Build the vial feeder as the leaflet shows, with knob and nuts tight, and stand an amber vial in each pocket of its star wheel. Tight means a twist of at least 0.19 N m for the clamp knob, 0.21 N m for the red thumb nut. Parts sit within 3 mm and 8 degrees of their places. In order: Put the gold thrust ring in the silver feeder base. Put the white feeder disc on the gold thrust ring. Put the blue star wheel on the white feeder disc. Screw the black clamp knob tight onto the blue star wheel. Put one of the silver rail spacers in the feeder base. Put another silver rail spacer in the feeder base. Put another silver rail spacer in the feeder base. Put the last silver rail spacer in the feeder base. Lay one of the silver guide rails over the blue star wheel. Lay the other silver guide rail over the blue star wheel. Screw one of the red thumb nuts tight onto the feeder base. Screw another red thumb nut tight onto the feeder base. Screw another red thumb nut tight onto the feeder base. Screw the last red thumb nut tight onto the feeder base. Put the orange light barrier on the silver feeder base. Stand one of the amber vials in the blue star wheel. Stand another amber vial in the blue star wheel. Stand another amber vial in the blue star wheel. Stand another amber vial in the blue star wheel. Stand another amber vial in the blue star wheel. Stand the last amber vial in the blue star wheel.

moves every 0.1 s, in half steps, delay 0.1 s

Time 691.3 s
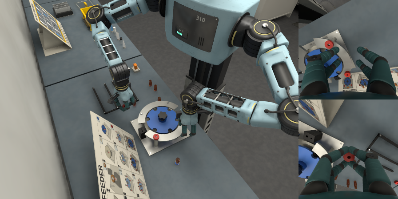C549 R466697409499600499415500553000t519496630i519507631m481506629r481495630e439619477 L534692371499600501509501400040t519528631i519471631m481472631r481528631e595613331

R523500497500454500500 L496504475500452500500
R524500499500454500500 L497504477500452500500
R524500499500454500500 L498502479500450500500
R522498500500454500500 L498500479500450500500
R522498500500454500500e499490480 L496500479498450501500
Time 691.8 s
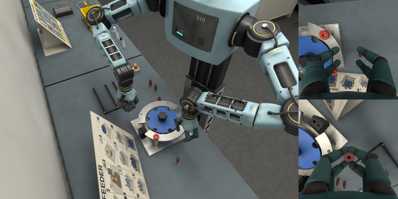C549 R470697409499600499403499524000t519496630i519507631m481506629r481495630e439619474 L533692366499600501541501409040t519528631i519471631m481472631r481528631e597613332

R522498500500454500500e499490480 L495500478498452501500
R522498500500454500500 L495500476498452501500
R521498498500454500500 L495500476500452500500
R523496497500452500500 L495500476500452500500
R523498497500454500500 L495502478500452500500e502496499
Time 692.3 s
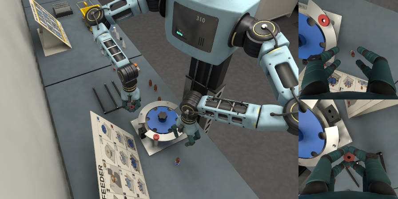C549 R474697408499600499400499493000t519496630i519507631m481506629r481495630e439618471 L532693362499600500569501428040t519528631i519471631m481472631r481528631e598614332

R521498498500454500500 L496502475500452500500
R522498500500454500500 L497502477500452500500
R522498500500454500500 L497502477500452500500
R521498498500454500500 L497502477500450500500
R519498497500454500500 L496500475498450501500
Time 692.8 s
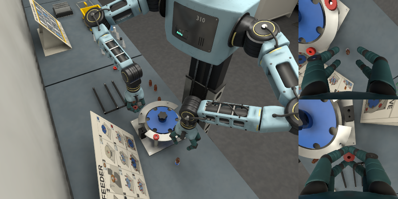C549 R478697408500600499407499462000t519496630i519507631m481506629r481495630e439617468 L531693357499600500589501454040t519528631i519471631m481472631r481528631e599614332

R517500498500454500500 L496502475498450501500
R513500500500452500500 L495502478498452501500
R511502499499452498500 L494504479500452500500
R508502498499454498500 L495506480500452500500
R508502498500454500500 L494508483500452500500
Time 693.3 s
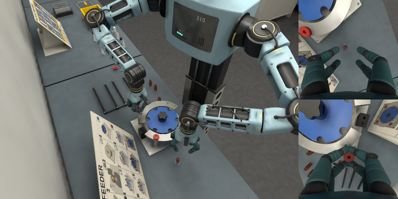C549 R481697407500600499424499435000t519496630i519507631m481506629r481495630e439616465 L530694352499600499599501486040t519528631i519471631m481472631r481528631e600614332

R508500498500454500500 L494510483498452501500
R509500500500454500500 L493512486498452501500
R508500498500454500500 L492514488498452501500
R508500498500456500500 L493514490500454500500e488504499
R508502498500460500500 L493512490500458500500
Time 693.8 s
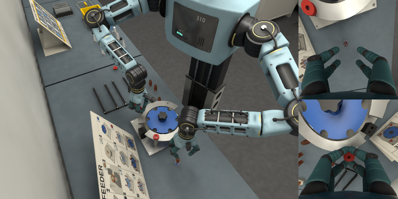C549 R482697406501600499448499414000t519496630i519507631m481506629r481495630e440615463 L528696348500600499598501519040t519528631i519471631m481472631r481528631e599616333

R506510499500468500500 L495512491500464500500
R505516502500478500500 L496510493500470500500
R504518503500486500500 L497506495498478501500
R504516503500492500500 L496504497498484501500
R501512502
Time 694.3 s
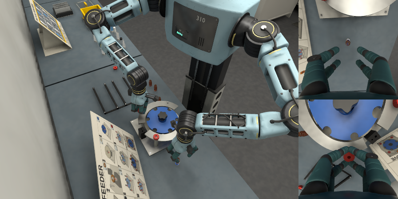C549 R483699405501600499467500406000t519496630i519507631m481506629r481495630e440615461 L527698346500600499591500542040t519528631i519471631m481472631r481528631e598617333

hold
hold
hold
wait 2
R502502504
R504504504
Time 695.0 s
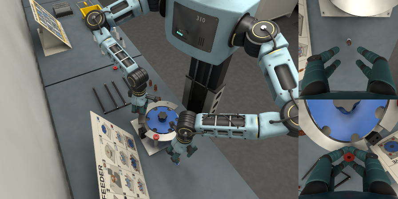C549 R483701405501600499469500405000t519496630i519507631m481506629r481495630e441616461 L526699346500600499589501546040t519528631i519471631m481472631r481528631e598617333

hold
R504504504
hold
hold
hold
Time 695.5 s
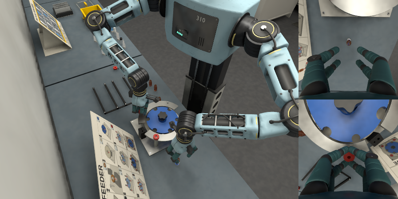C549 R483702405501600499469500405000t519496630i519507631m481506629r481495630e441617460 L526699346500600499589501545040t519528631i519471631m481472631r481528631e598617333

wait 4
R504500503
R504502503
R504504503
R501506502
R499506503
R499506503
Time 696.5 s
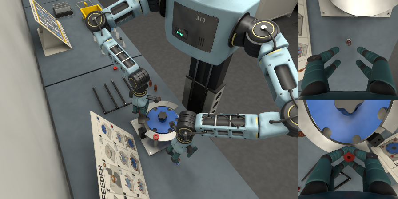C549 R484702405501600499469500405000t519496630i519507631m481506629r481495630e441617460 L526699346500600499589501545040t519528631i519471631m481472631r481528631e598617333

hold
R501502502
R501500502
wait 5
Rt499504499i500491496m500494498r500508497
Rm500493497r500509496
Rt499504498i500490495m500492497r500510496
Rt500504498i500491496m500493497r500509496
R501500502500502500500t500503499i500493497m500495498r500507497
R501502502500528500500i500492497m500494498r500508497
R501502502500564500500r500507497
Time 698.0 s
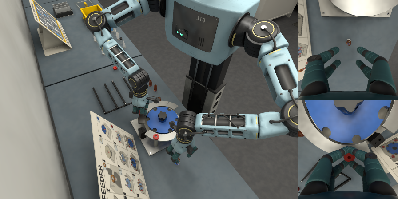C549 R484703405501600499469500405000t519498630i519505630m481506629r481495630e441617460 L526699346500600499589501545040t519528631i519471631m481472631r481528631e598617333

R503500501500594500500t499505498i500491496m500493497r500509496
R503500501500610500500t499506497i500490495m500491496r500510495
R502502499500616500500t499507496i500489494m500490495r500512494
R502502499498618501500
R502500499498620501500
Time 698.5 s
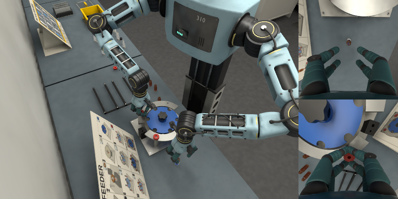C549 R484703406501600499423500436000t519498630i519504630m481506630r481495630e442621462 L526699346500600499589501545040t519528631i519471631m481472631r481528631e598617333

R500500500498620501500
R500500500500620500500
R500500500500618500500r500511495
R500502500500618500500
R498502501500618500500
